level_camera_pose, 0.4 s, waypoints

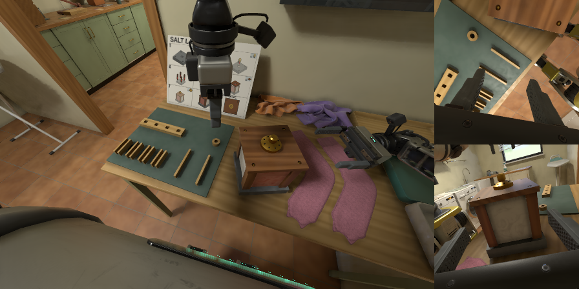R 326 332 253, -100 1 -4, -4 0 100, 110. L -4 206 255, 1 100 0, 5 0 -100, 59. Base. Head 14 52. Camera 474, 0 79 62, 100 0 0
R581583313400501496496500600110 L499551314501600500505500400059 B500500500 E500500

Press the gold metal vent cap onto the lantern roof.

L488551314500600500505500400059
